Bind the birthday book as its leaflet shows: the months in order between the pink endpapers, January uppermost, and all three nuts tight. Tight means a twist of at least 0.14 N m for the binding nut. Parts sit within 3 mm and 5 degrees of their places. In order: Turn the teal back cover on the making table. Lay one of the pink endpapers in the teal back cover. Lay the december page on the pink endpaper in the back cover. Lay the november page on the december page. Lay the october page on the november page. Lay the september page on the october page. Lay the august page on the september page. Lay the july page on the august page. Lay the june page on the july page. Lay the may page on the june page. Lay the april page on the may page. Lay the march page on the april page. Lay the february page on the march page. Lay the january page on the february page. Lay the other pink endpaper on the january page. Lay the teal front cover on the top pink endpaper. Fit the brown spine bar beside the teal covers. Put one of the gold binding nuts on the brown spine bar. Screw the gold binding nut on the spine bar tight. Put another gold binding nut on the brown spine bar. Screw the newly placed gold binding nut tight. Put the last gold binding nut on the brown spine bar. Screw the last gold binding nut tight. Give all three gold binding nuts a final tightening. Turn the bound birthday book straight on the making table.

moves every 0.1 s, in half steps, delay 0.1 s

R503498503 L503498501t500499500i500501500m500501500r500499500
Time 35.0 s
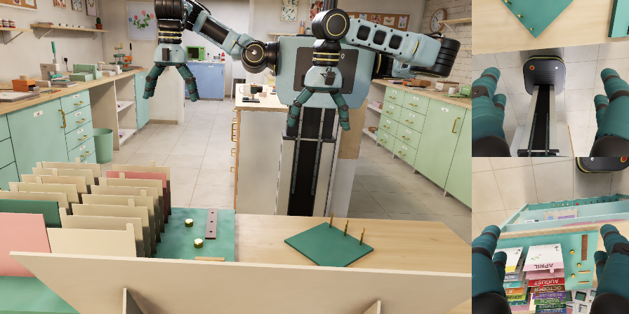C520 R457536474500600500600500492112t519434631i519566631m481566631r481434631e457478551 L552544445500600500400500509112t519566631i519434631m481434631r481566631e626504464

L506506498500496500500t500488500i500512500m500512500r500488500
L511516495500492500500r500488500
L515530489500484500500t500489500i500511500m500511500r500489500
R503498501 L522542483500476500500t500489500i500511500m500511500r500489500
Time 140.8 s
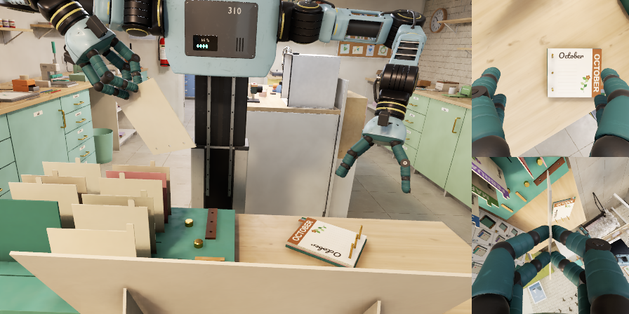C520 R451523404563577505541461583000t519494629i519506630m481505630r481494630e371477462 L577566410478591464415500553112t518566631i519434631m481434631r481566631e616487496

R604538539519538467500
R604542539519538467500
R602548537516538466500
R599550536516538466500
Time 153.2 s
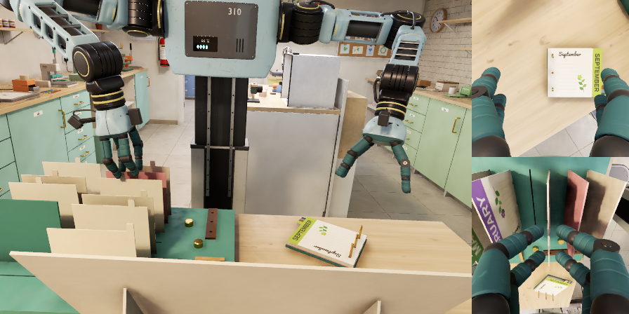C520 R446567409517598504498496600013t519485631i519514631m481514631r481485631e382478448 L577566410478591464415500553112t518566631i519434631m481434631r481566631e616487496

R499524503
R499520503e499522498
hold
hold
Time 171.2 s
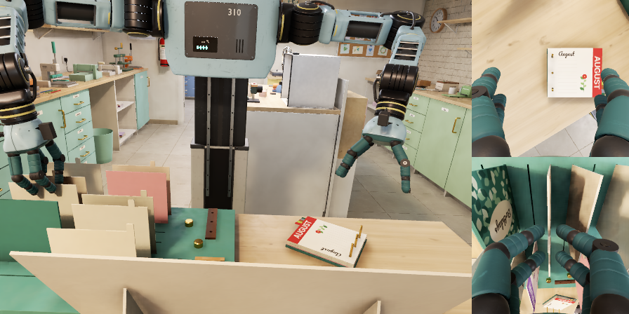C520 R407572398517598504498496600012t519486631i519514631m481514631r481486631e372484460 L577566410478591464415500553112t518566631i519434631m481434631r481566631e616488496

Rt500505500i500494500m500495500r500506500
Rt500505500i500494500m500494500r500506500
Rt500505500i500495500m500494500r500505500
Rt500501499i500498499m500499499r500502499
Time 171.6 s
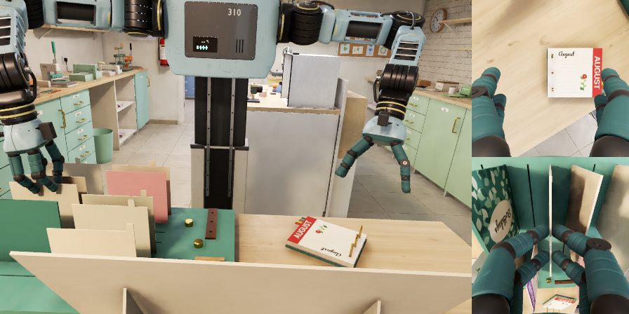C520 R407572398517598504498496600000t519492631i519508632m481508631r481492632e372484460 L577566410478591464415500553112t518566631i519434631m481434631r481566631e616488496

Rt500508495i500485492m500487493r500515492
Rt500517490i500473483m500475484r500527483
Rt500522486i500466475m500468477r500534475
Rt500521487r500533476
Rt500520488m500469478
R499486503
R499466503
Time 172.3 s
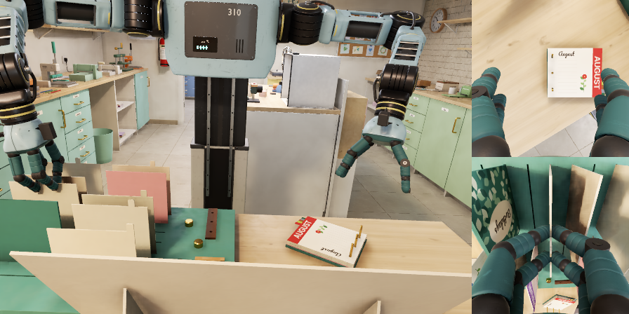C520 R407572398517598504498496600000t519495630i519506631m481506630r481495631e372484460 L577566410478591464415500553112t518566631i519434631m481434631r481566631e616488496

R500440500
R500416500
R502394499
R502376499
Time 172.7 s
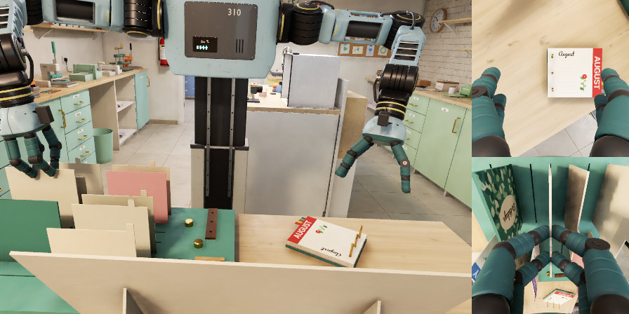C520 R407562398517598503498497600000t519495630i519506631m481506630r481495631e370482462 L577566410478591464415500553112t518566631i519434631m481434631r481566631e616488496

R503362497
R501354496
R505354496504502499500
R517358501505506494500
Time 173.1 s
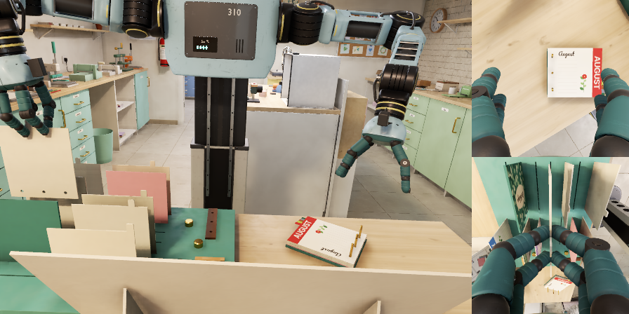C520 R407540397517598503498497600000t519495630i519506631m481506630r481495631e369478466 L577566410478591464415500553112t518566631i519434631m481434631r481566631e616488496

R538384509509514489500
R564426518512522479500
R583464524517530474500
R595488529518534469500
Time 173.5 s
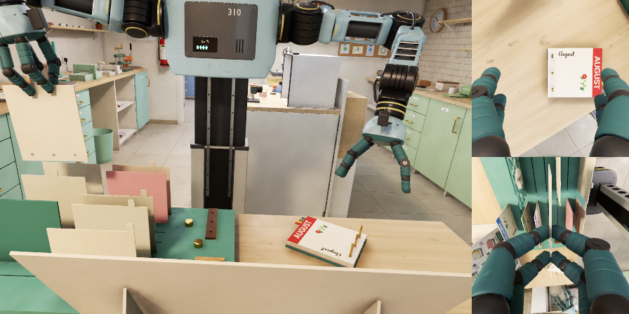C520 R414523399525597506507492599000t519495630i519506631m481506630r481495631e370474465 L577566410478591464415500553112t518566631i519434631m481434631r481566631e616488496

R599494530519536467500e501500497
R601496529519536467500
R603498529519536467500
R603500529519536467500
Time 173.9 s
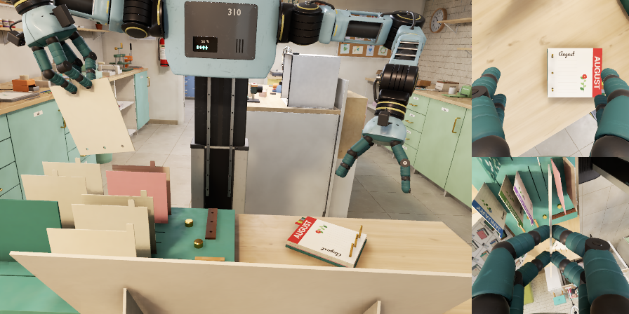C520 R431522403542590509524479595000t519495630i519506631m481506630r481495631e370474465 L577566410478591464415500553112t518566631i519434631m481434631r481566631e616488496

R603504529517538467500
R599508528516538466500
R599512528516538466500
R599520528518538465500
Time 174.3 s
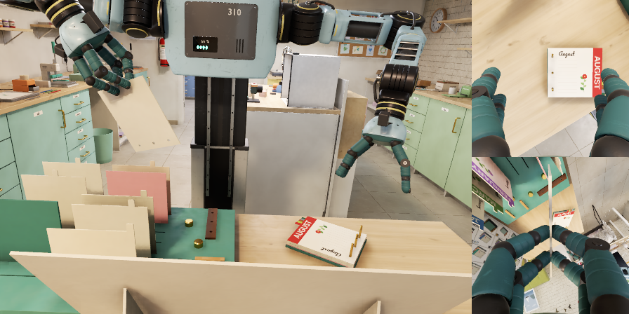C520 R448522408559580506538465586000t519495630i519506631m481506630r481495631e370475465 L577566410478591464415500553112t518566631i519434631m481434631r481566631e616488496

R601526527519538467500
R601532529519538467500e505512488
R603538529517538467500
R603542529516538466500
